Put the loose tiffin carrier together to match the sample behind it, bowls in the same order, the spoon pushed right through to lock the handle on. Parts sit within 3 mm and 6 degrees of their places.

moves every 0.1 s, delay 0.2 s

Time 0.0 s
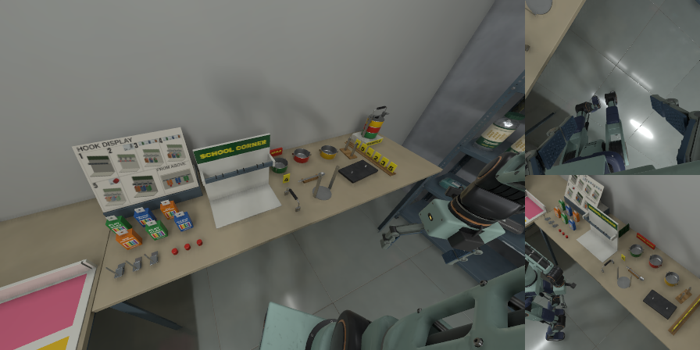C543 R602617301500600500597500475138e546499252

hold
B501499501
B503496504
B507492509
B511489513
B514485517
B517482521
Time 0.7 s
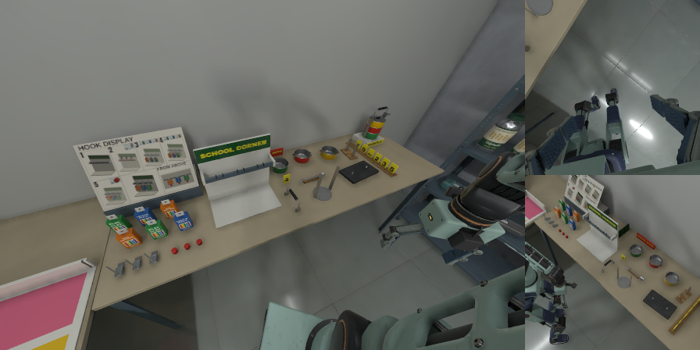C543 R602616301500600500597500475138e546499252

B520478525
B523475528
B525472531
B527471534
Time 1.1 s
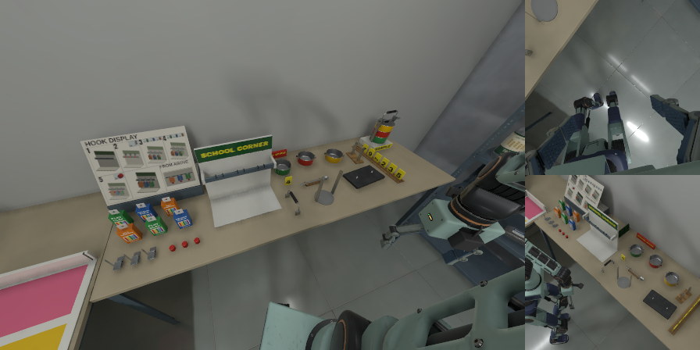C543 R602616301500600500597500475138e546499252

B530469536
B532467538
B534465540
B535464542
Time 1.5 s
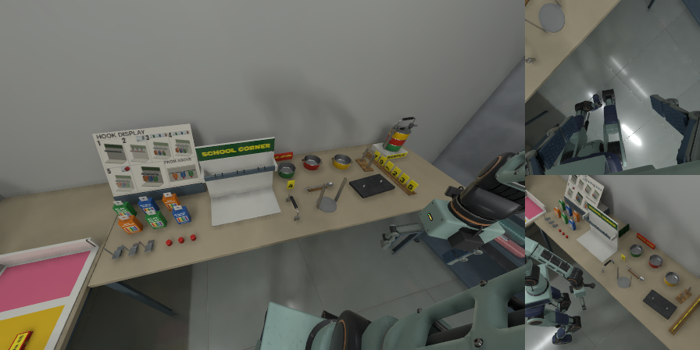C543 R602616301500600500597500475138e546499253

B535463543
B535463544
B536462544
B536463543
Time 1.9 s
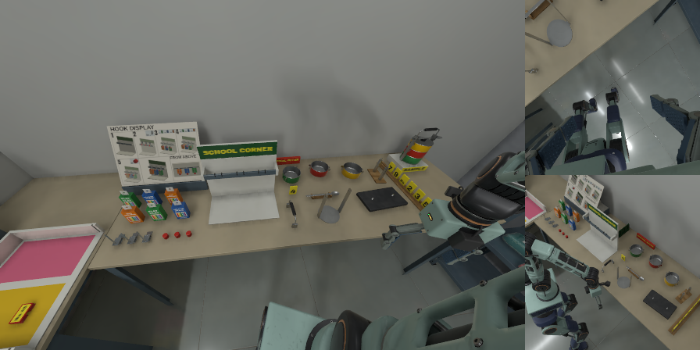C543 R602616301500600500597500475138e549499254

B535464542
B533465541
B532466539
B530468537
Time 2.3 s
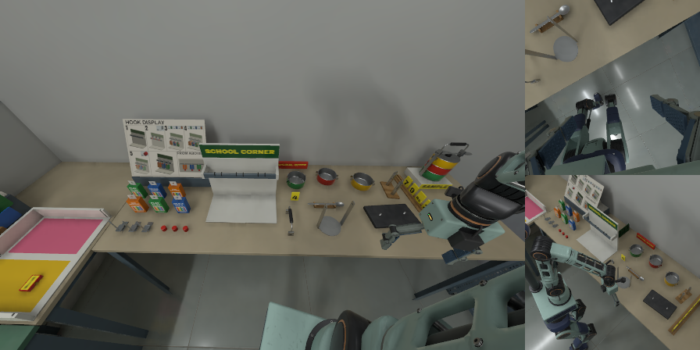C543 R602617301500600500597500475138e548499254

B528470534
B526472531
B524475529
B521478526
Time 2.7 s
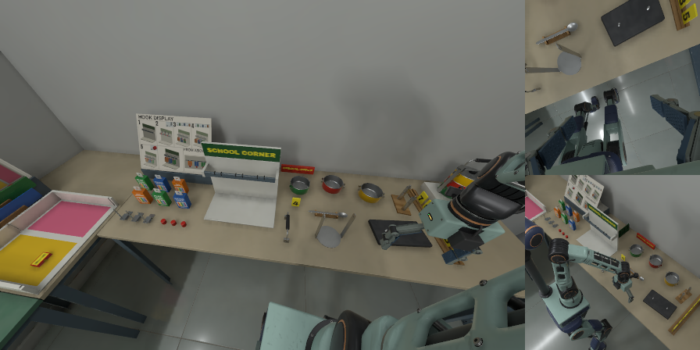C543 R602617301500600500597500475138e546499252

B518481522
B515484518
B511487514
B508491510
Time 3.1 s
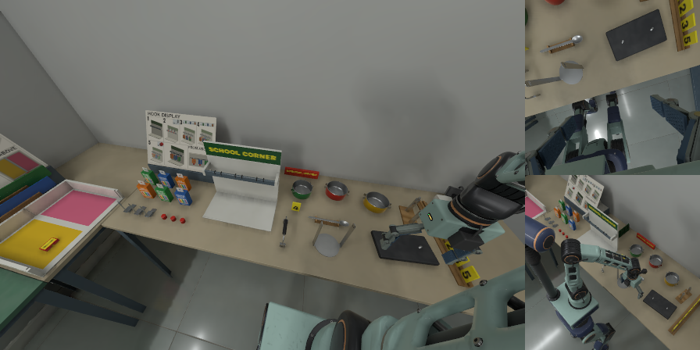C543 R602617301500600500597500475138e547499253

B504495506
hold
hold
hold
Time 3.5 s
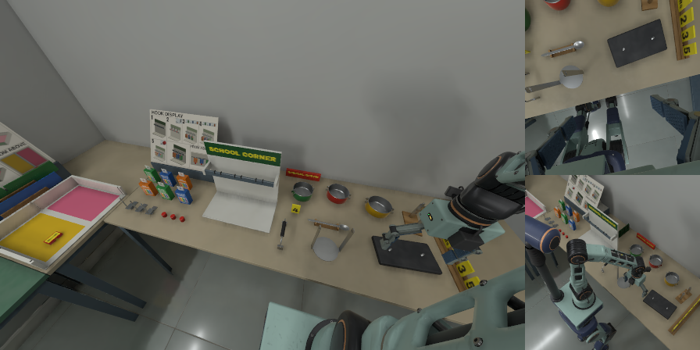C543 R602617301500600500597500475138e546499252

hold
R497502506500502500500
R493504515500504500500
R487508528500506500500
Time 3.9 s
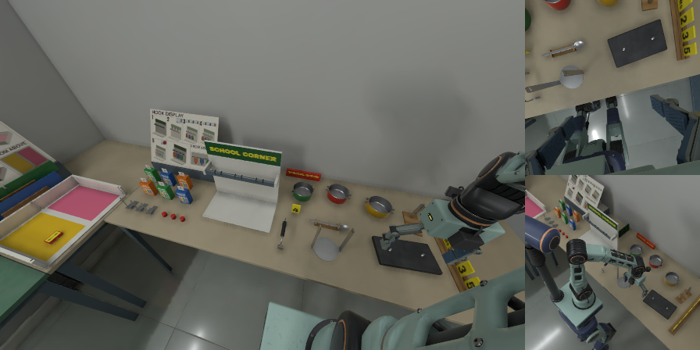C543 R602617301500600500597500474138e546499253

R482510539500509500500
R480512546500510500500
R480512548500511500500
R480512549501511500500
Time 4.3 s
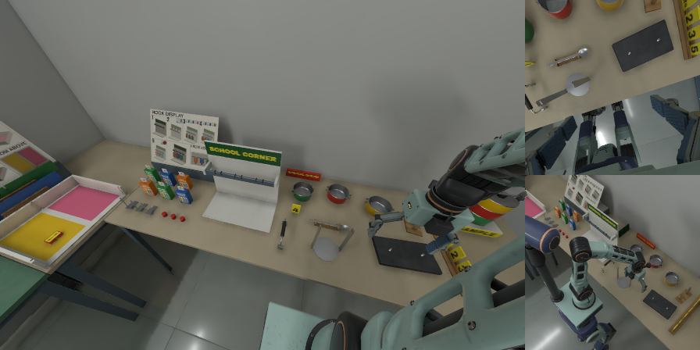C543 R596620315500600500593500464138e549501262

R480511549501511500494
R479510549501512500500
R479510549501512500500
R478511549501511500500
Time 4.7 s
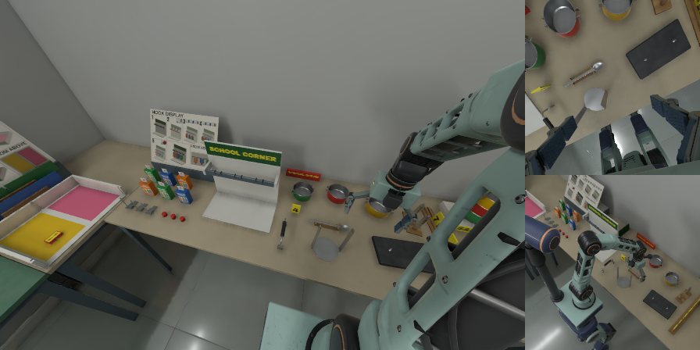C543 R587625336501600499586499448133e550504277

R478512549501511500500
R479512549501511500500
R479513549502511500500
R479515549502511500500
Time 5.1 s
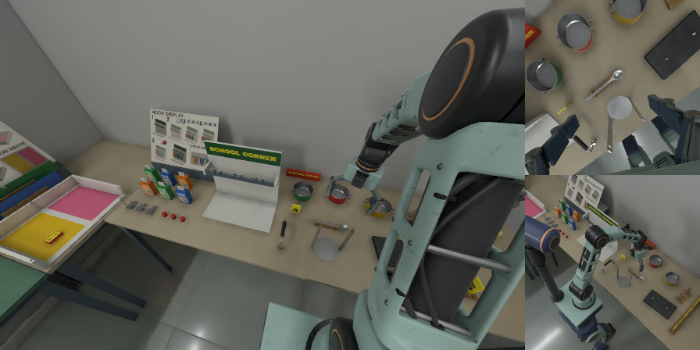C543 R579630355501600499577499436132e549509289

R480515548501512500500
R480516547501512500500
R480518546501511500500
R481521545501511500500
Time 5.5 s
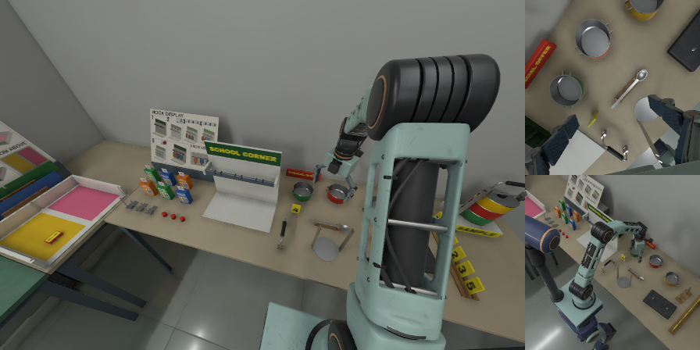C543 R569636379501600499562499422132e545523309

R482523544501511500500
R485527541502511500500
R487530536502511500500
R491530526501510500500
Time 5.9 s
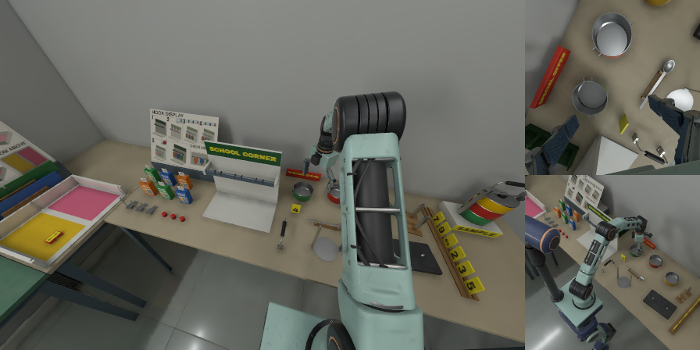C543 R561644395501600498550498413132e542535320

R493526517501508500500
R497519509502505500500
R500511503502503500500
R501504500
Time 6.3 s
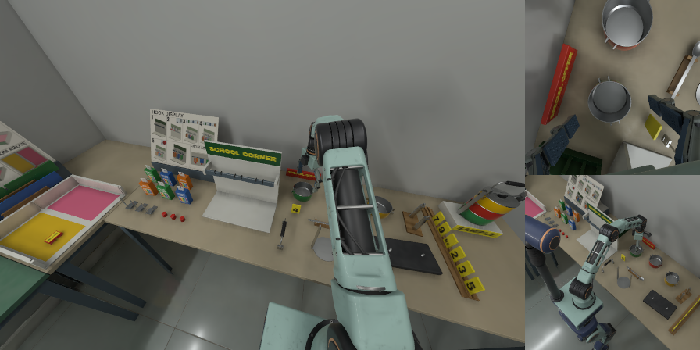C543 R557657407500600498536498407132e540550330

hold
R500500500
hold
R501501500
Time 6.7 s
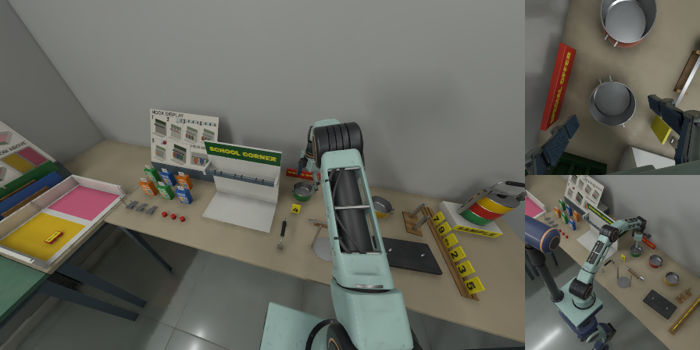C543 R557660408500600500534500406132e540551330

R500507500
R499514500500500500490
R498522500
R498525499
R499520500
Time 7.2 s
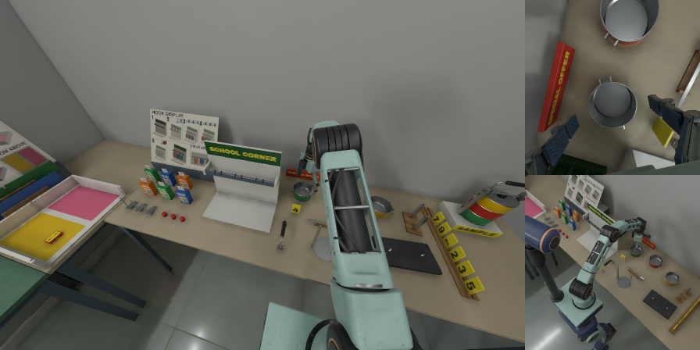C543 R556664408500600500534500406130e540554332

R500512500
R500505500
hold
R500500500
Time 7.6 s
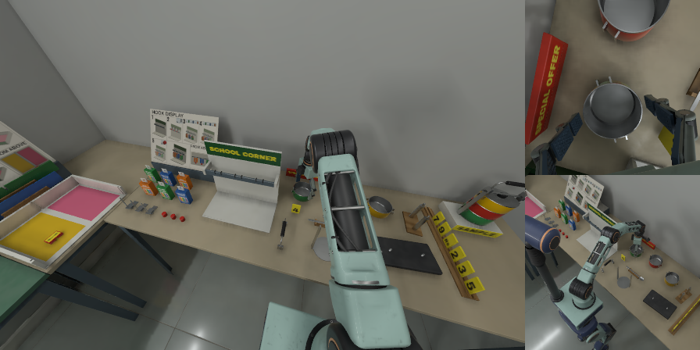C543 R556672408500600500534500406122e540558333

R500500500500499500472
hold
hold
hold
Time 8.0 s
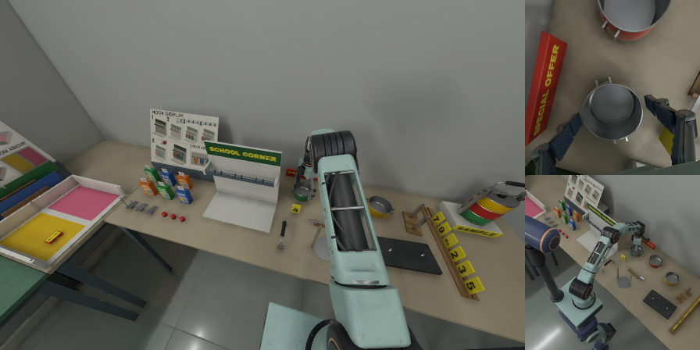C543 R556672408500600500534500406121e540558333

hold
hold
R500499500
R500493500
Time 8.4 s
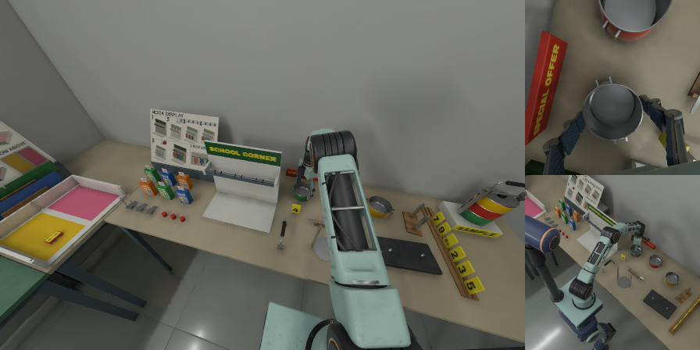C543 R556672408500600500535500406106e540558333

R500485499500501500500
R501472495500503500500
R502461491500505500500
R503455482500506500500
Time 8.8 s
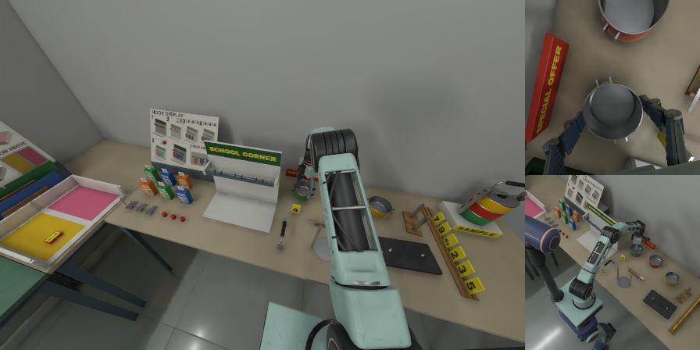C543 R556669408500600500534500406105e540556332

R505455474499507500500
R505458469499507500500
R505460466499507500500
R506463463499507500500
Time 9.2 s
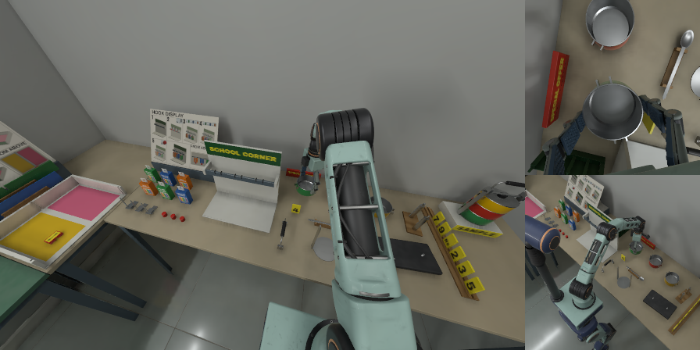C543 R557651400501600501526501403105e539540324

R507466460499507501500
R507471457498508500500
R508475453498508500500
R507481451499507500500
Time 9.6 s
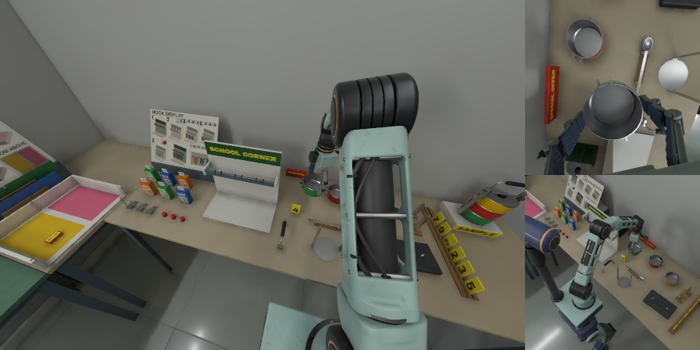C543 R560635385500600501515501401105e538523309

R508487450499507500500
R509492450499507500500
R510494449498507500500
R510497450499507500500
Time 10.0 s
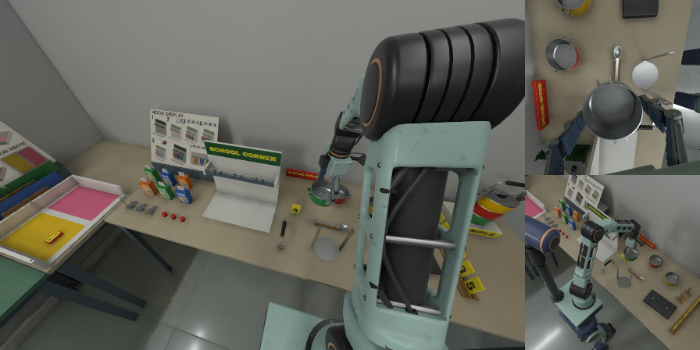C543 R563627364500600501504501400105e538510292

R508501454499507500500
R507502462499506500500
R506502470499504500500
R504501480499503500500
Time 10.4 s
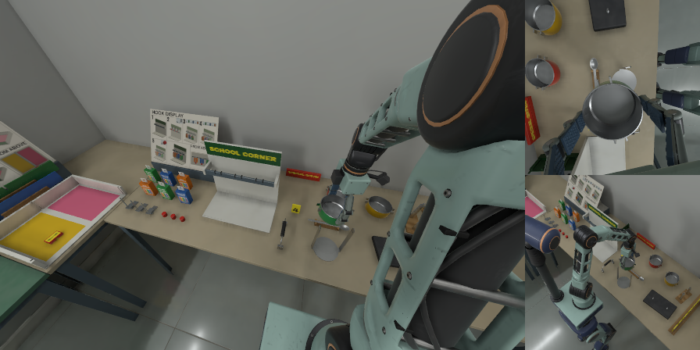C543 R567625343500600501493501400105e540503276

R503500489
R502500495
R500500498499500500500
hold
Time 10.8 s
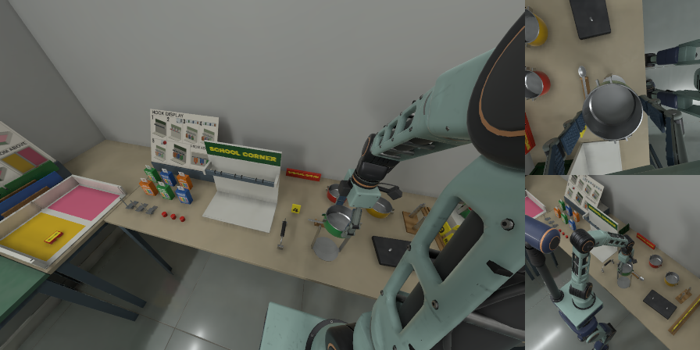C543 R569626333500600500489500401105e542502269

hold
R499504500
R498510500500500499500
R499519500
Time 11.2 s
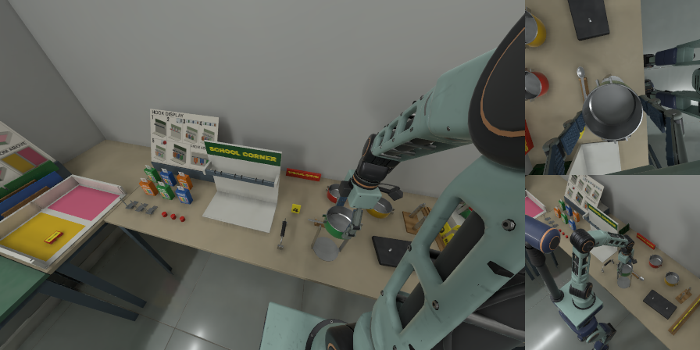C543 R569626333500600499489499401105e542502269

R500527501
R500534500
R499536500
R499536500
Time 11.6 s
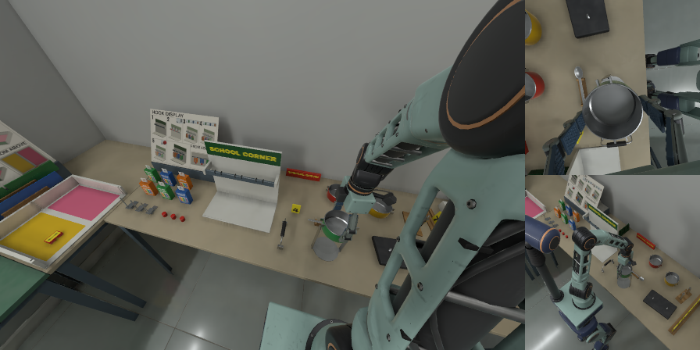C543 R569636333501600499489499401105e541504279

R500535499
R501536499
R501536500
R500535500
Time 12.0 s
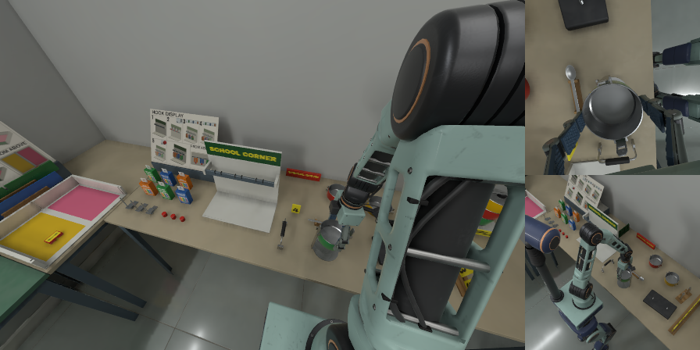C543 R568650333501600499489499401105e542509289

R500531501
R500524500
R499516500
R499510500
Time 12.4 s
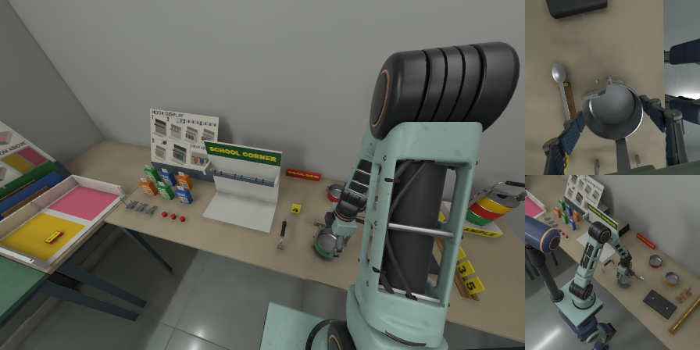C543 R568667333501600499489499401105e546518303

R500507500
hold
hold
R500501500
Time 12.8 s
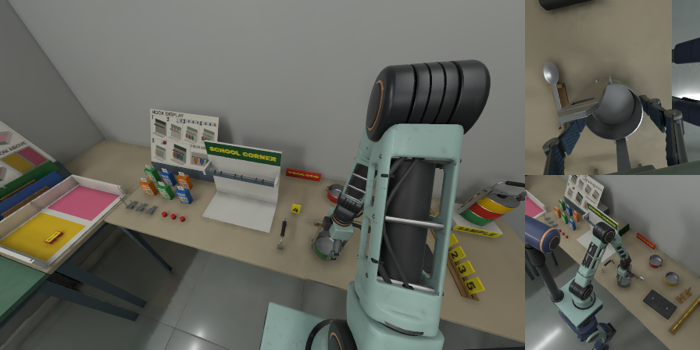C543 R568671333501600499489499401105e548520305

hold
R500501500500500500527
hold
hold
R500500500
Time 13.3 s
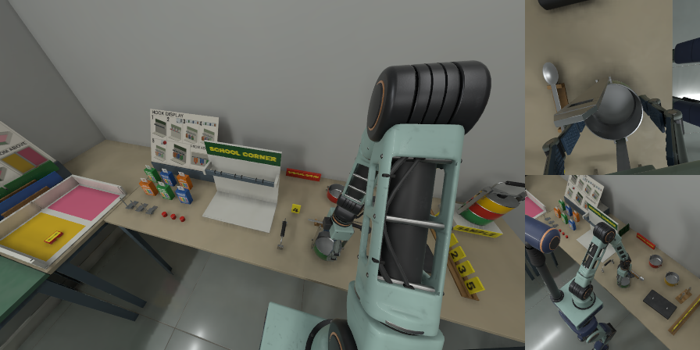C543 R568671333501600500489500401105e548520305

hold
hold
R500499500
R500493500
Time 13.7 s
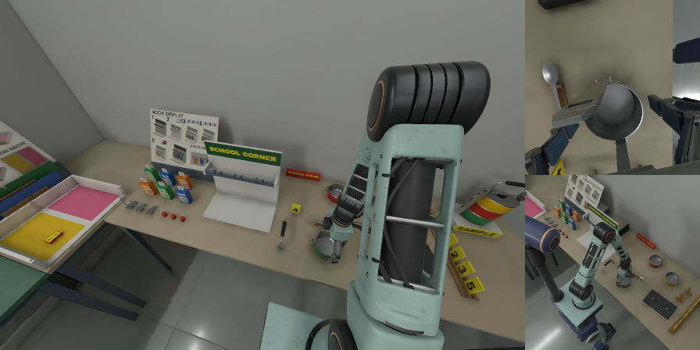C543 R568671333501600500489500401133e548520306

R500485501
R501473504500501500500
R504464510499504500500
R511463521499506500500
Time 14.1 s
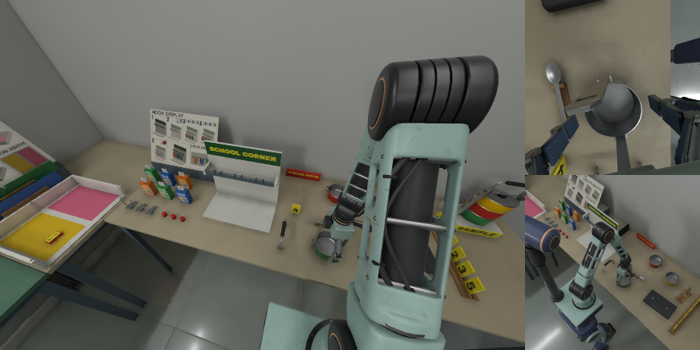C543 R568668333501600500489500401133e547518303

R517468532500506500500
R520475539500506500500
R520481542500507500500
R521487544500507500500
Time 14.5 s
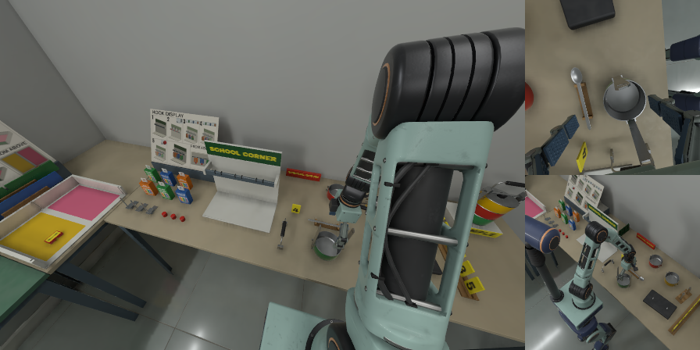C543 R573653342501600500482500402132e543513297

R523491545500507500500
R523493547500507500500
R523495548501506500500
R523497548501506500500
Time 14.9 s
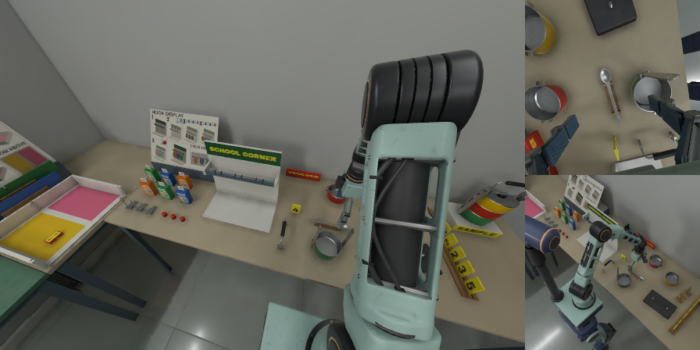C543 R582646360500600499472499404132e544519305

R523499548501507500500
R523504548501507500500
R522510546502506499500
R521518543502506499500
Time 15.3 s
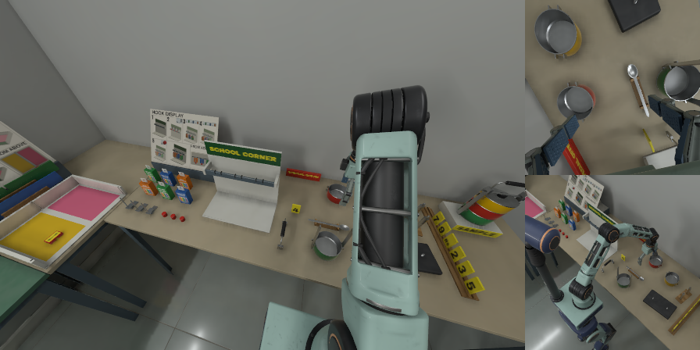C543 R592645381500600498462498407132e549532318

R518523537502506500500
R512524527501505500500
R508523517501504500500
R503517509502503499500
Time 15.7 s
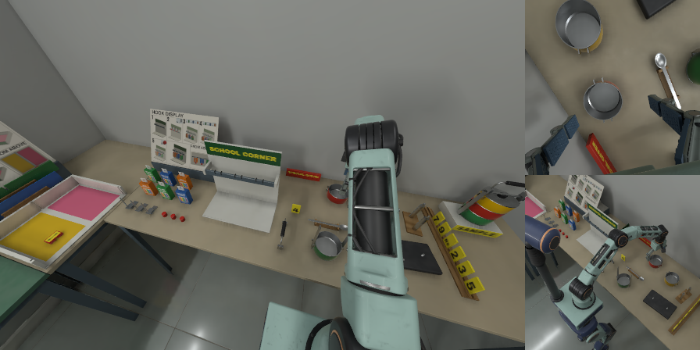C543 R600651399500600498454498411132e558552328

R501511504
R499505502
hold
R500500500
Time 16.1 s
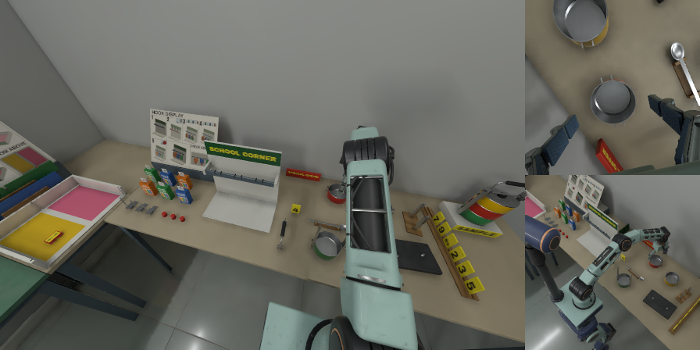C543 R603659404500600499450499414132e560561332

hold
R500501500
R500507500
R500515499500500500489
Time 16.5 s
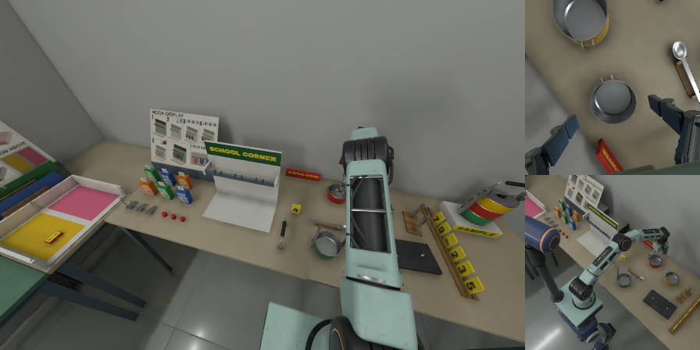C543 R602659404500600500450500413132e560561332

R500523499
R500527498
R500522499
R500513500
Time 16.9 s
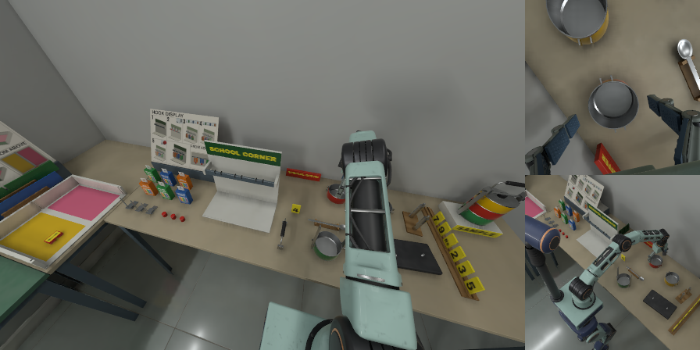C543 R602667403500600499450500413122e561565333

R500506501
hold
hold
R500500500500500500472
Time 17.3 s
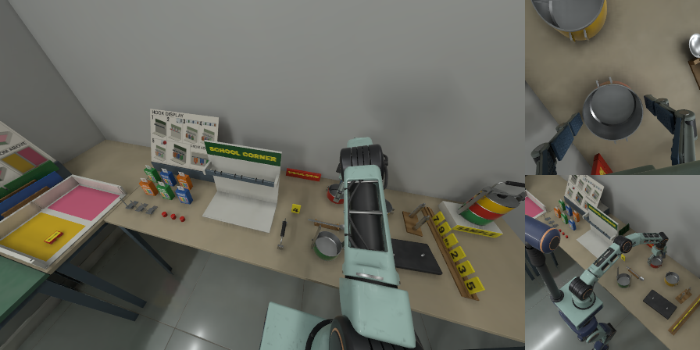C543 R602672403500600500450500413122e561567333

hold
hold
hold
hold
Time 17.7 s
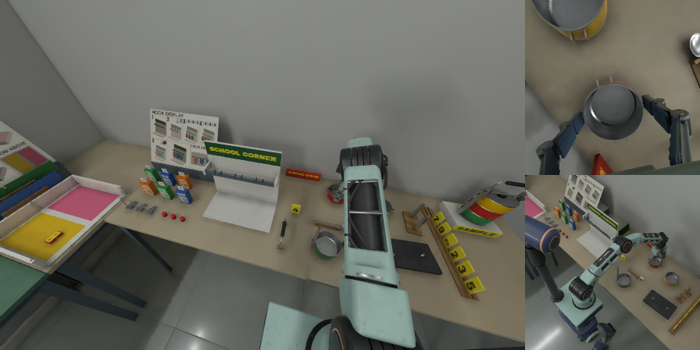C543 R602672403500600500450500413110e561567333

hold
R500499500
R500493500
R500484499
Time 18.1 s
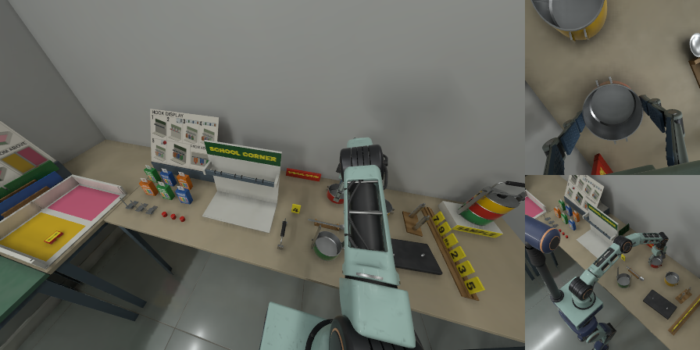C543 R602672403500600500450500413105e561567333

R498470496500498500500
R495459490500496500500e489468491
R492455481500494500500e485457486
R489457472499494501500e484452481
